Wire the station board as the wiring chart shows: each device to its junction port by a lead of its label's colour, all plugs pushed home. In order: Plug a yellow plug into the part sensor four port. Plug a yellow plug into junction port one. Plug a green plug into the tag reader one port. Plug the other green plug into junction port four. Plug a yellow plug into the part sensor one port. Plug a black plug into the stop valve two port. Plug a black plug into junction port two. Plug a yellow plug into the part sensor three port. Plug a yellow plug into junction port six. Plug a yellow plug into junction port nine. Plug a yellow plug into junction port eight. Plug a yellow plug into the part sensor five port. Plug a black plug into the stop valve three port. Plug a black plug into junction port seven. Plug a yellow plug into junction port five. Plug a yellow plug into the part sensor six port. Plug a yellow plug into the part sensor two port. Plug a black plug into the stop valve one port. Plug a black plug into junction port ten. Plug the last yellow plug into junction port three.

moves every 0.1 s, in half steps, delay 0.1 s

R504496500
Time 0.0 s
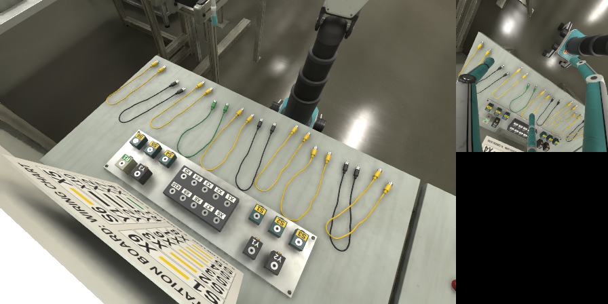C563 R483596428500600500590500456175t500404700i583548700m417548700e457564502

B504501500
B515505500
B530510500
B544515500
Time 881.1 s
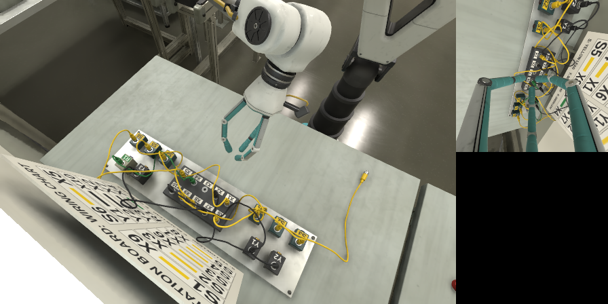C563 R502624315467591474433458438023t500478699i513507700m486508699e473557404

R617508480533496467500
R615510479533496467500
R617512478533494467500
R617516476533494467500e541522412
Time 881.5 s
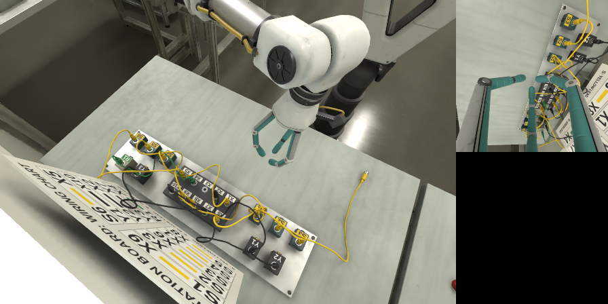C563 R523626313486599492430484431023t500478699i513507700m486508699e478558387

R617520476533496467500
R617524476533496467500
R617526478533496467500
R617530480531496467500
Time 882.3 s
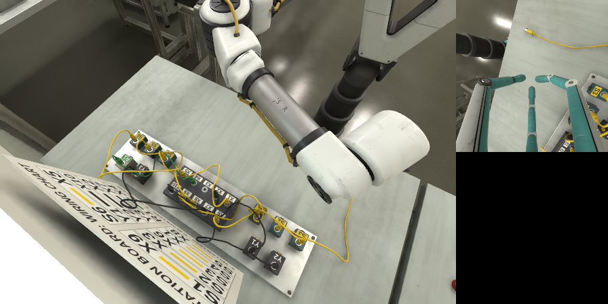C563 R564635307523592532438539432023t500478699i513507700m486508699e497572357

R608558485533496469500
R604564486531496469500
R597574492531496469500
R589584495529496469500
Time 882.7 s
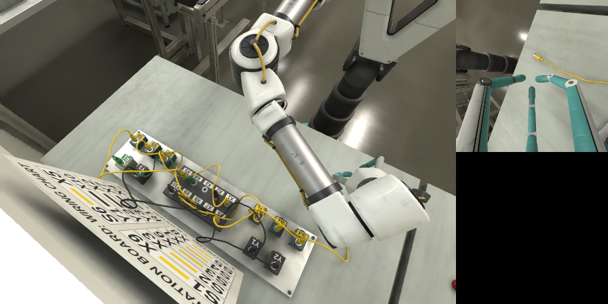C563 R583643305538578550449563441023t500478699i513507700m486508699e512585347

R574582502523496476500
R558572506516498485500
R537554508507500493500e533536491
R523540508
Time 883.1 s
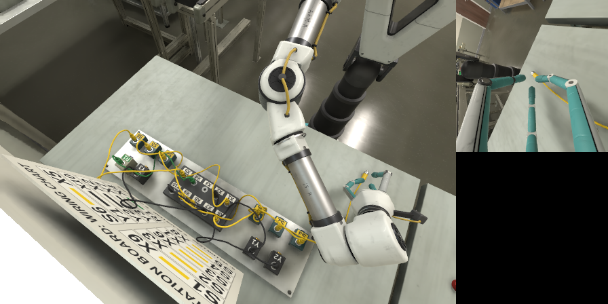C563 R597656306547563562461578451023t500478699i513507700m486508699e527598342

R512524505
R506512503
R504506502
hold
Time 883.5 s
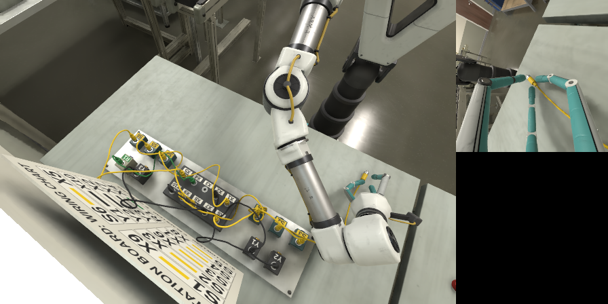C563 R600661306548561563462579452023t500478699i513507700m486508699e529601342

hold
hold
hold
R503506512500498502500
R504514522498496502500
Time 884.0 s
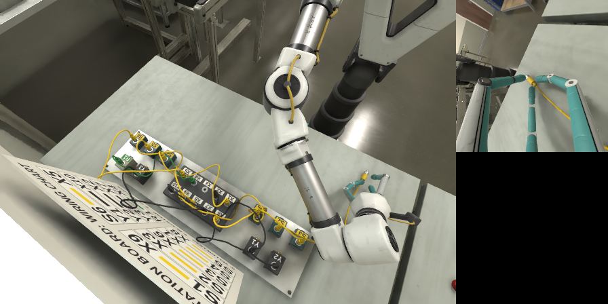C563 R600662307548561562462579452023t500478699i513507700m486508699e529602342

R503520526
R502520520
R501518510500498500500
R500514504
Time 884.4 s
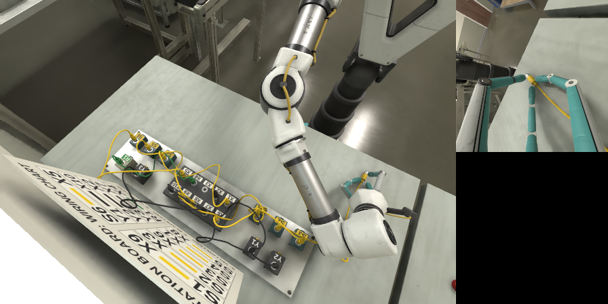C563 R600665310547562563462578450023t500478699i513507700m486508699e527603344

R502510500
R500506500
hold
Ri500501500
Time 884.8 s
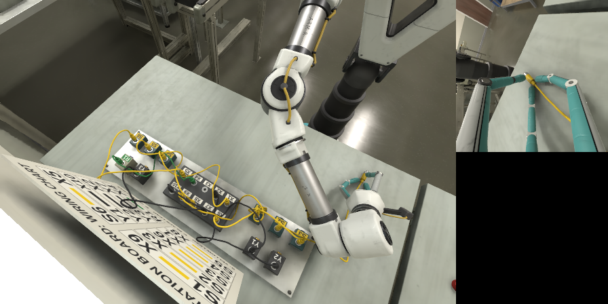C563 R600667310546562563463578450022t500478699i513507699m486507699e528604344

R502500500i500503500m500502501
Ri499504500m500504501
Ri500506500m500505501
Ri500506501m500506501
Ri494502501m506502501
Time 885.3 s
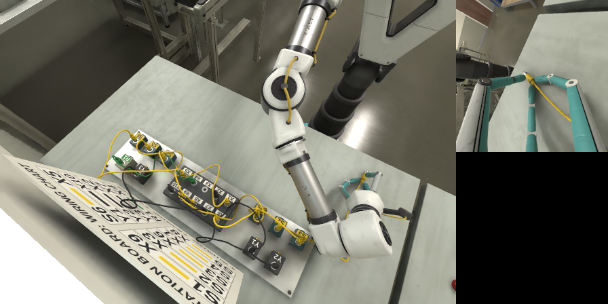C563 R599667310546562563463579450022t500478699i513507699m487507700e528604343

Rm506502501
Ri495501501m506502501
Ri496499501m506500500
Ri496498500m507499499
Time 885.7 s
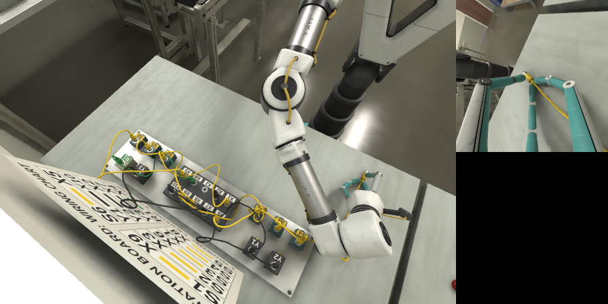C563 R599667310546562563463578450016t500478699i509506700m491506701e528604343

Ri496497499m507498497
Ri499499498m499499498
Ri500500498m497499499
Rm496499499
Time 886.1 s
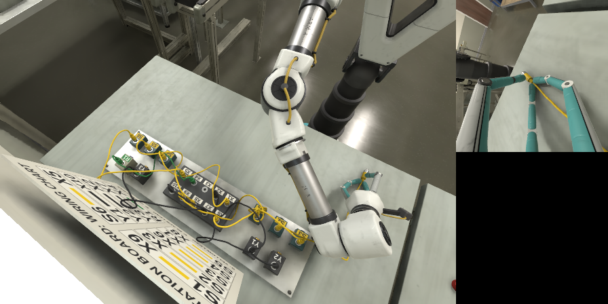C563 R599668310546562563463578450014t500478699i508504700m492504699e528604344

Ri499500500m499500500
Rm501500500
hold
Rm502500500
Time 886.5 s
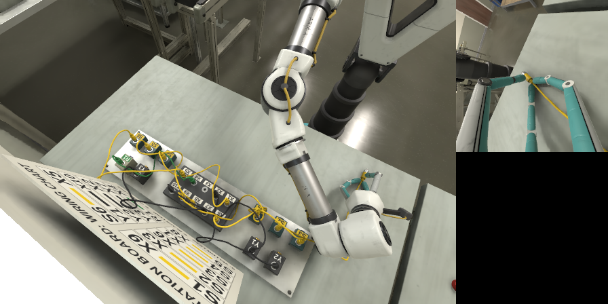C563 R599668310546562563463578450015t500478699i508504699m491504699e528604344

hold
hold
Rm502501500
Ri498499500m505500501
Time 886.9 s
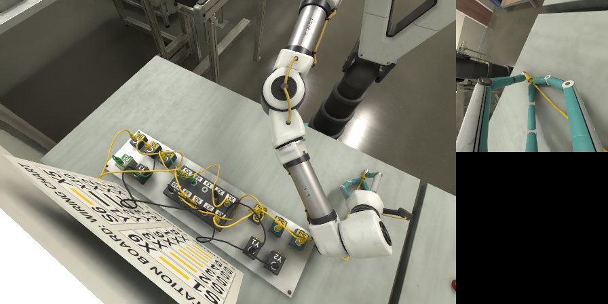C563 R599668310546562563463578450015t500478699i508504699m491504699e528604343

Rm505500501
Rm505500500
Ri495498499m506499499
Ri493498498m506499498
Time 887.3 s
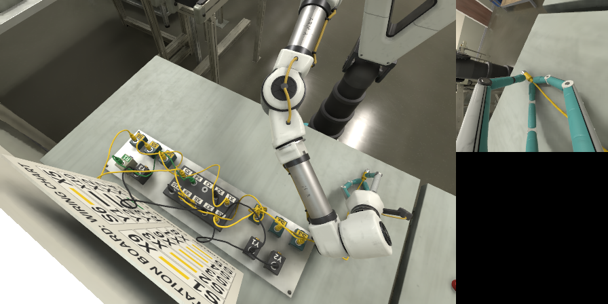C563 R599668310546562563463578450013t500478699i509504700m494504701e528604343

Ri492498498m505499498
Ri491498497m502500498
Ri490499497m501501498
hold
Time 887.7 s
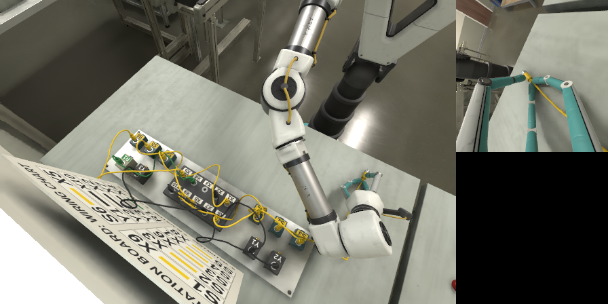C563 R599668310546562563463578450013t500478699i506504700m492504700e528604343

Rm505501498
Ri493498497m508500498
hold
hold
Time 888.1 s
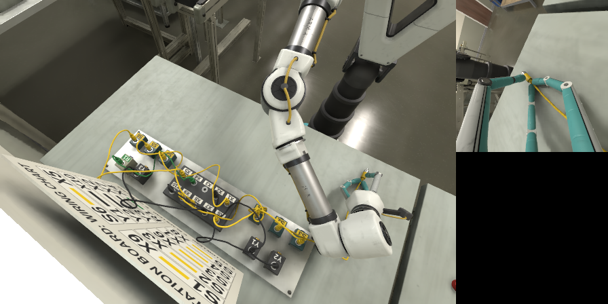C563 R599668310546562563463578450013t500478699i505504699m492504700e528604343

Ri503502499m495502500
Rm496502499
Ri503503499
Ri506503500m497502500
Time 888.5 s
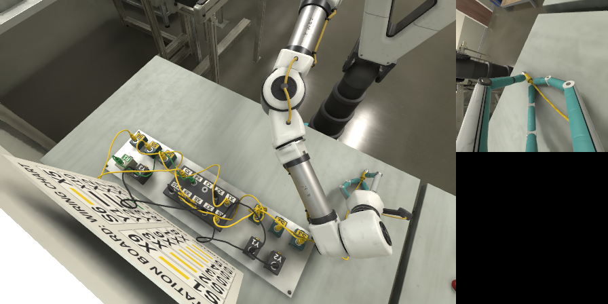C563 R599668310546562563463578450017t500478699i507506698m488506699e528604343

Ri506502501m498502501
Ri509504502m499501501
Ri508504502m499502501
Ri506505502m499502501
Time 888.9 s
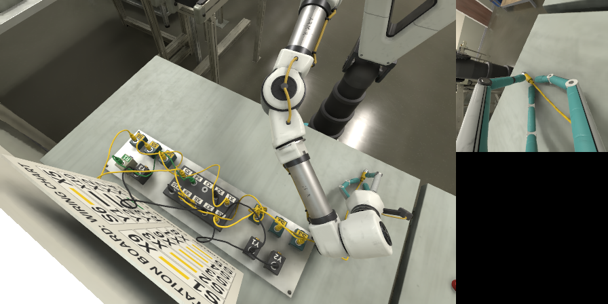C563 R599667310546562563463578450022t500478699i513507699m487506699e528604343

Ri503505502m500503501
Ri500505501
Ri497506501m500503501
Ri495505501
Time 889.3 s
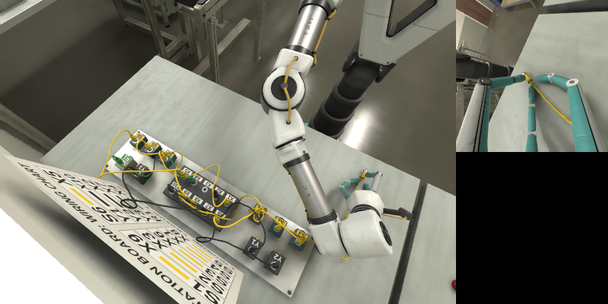C563 R599667310546562563463578450023t500478699i515507699m487507700e528604343

hold
hold
R504498504
R503494506
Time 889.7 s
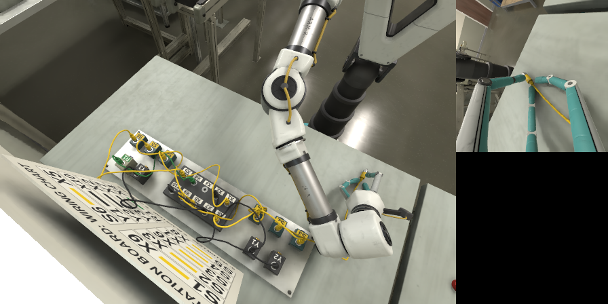C563 R599667310547562563463578450021t500478699i511508700m487507700e528604343

R505494513
R504496517i504499500m500498499
R505500515i507496499
R502498500i507496499
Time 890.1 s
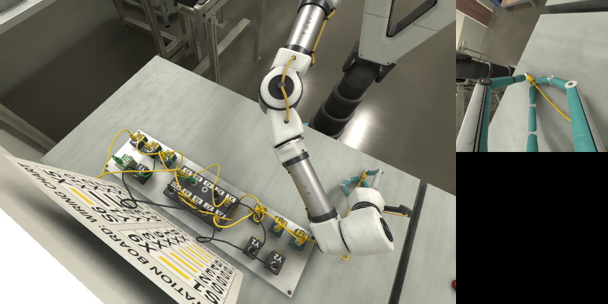C563 R600667312546562563463578450022t500478699i512509700m488508700e527604344

Ri501499500m499500500
Ri498501500m499501500
hold
Ri498501500
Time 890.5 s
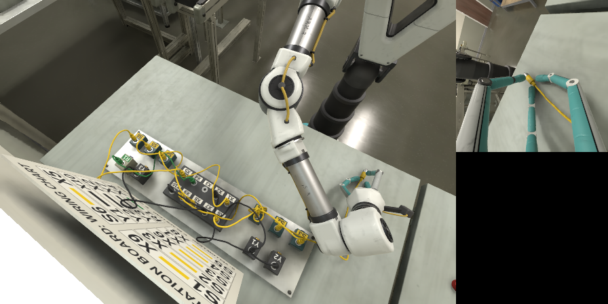C563 R600667311546562563463578450023t500478699i515507699m487507699e527604344

hold
R502500504
R501502510500502500500
R499504512
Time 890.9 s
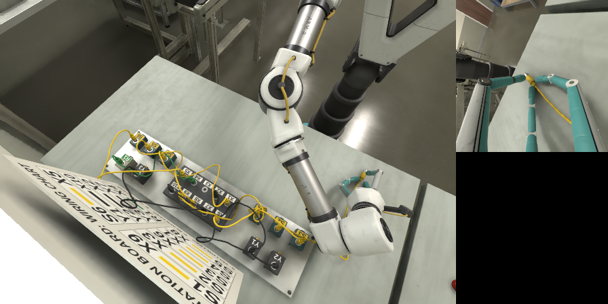C563 R600667312546562563463578450023t500478699i513508699m487507699e527604344

hold
R502502504
R504502500
Ri500500501
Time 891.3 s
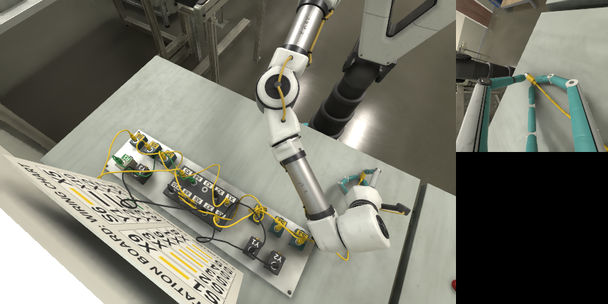C563 R599667313547562563463578450022t500478699i513507699m487507699e525605345

hold
Ri501502502m500502501
Ri502503501m501504501
Ri503505501m501505501
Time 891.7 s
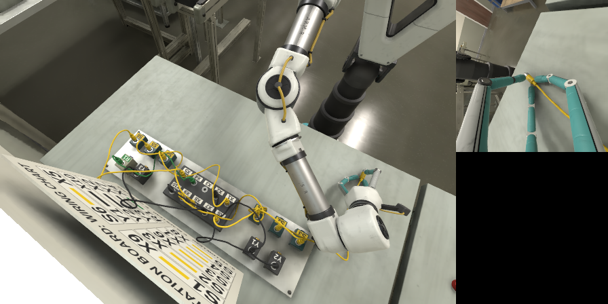C563 R599667313547562563463579451021t500478699i512506700m487506699e525605345

Ri504506501m501506501
Ri495501501m506502501
Ri495501501m506502501
Ri495501501m506502501
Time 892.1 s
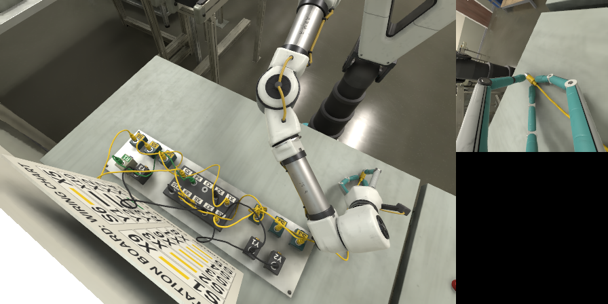C563 R599667313547562563463579451018t500478699i510506700m491507700e525605345

Ri493500500m506500500
Ri492499499m506499499
Ri491498497m506497498
hold
hold
